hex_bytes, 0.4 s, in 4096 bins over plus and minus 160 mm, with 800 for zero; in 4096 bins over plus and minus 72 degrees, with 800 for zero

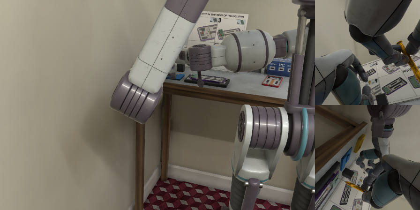R 162 317 1388, 47 13 87, -88 1 48, 1, tips 21 46 153, 33 67 155, 8 67 154. L 84 351 1492, 44 36 82, 5 91 -42, 3, tips 24 -41 133, 27 -75 135, 9 -54 93. Base. Camera 1254, 1 37 93, 100 -3 0

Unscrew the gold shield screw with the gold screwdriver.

8137F88017B28027FBFFF800800800800800800800800800800800800800800800F93800800800800800800800800800800800800
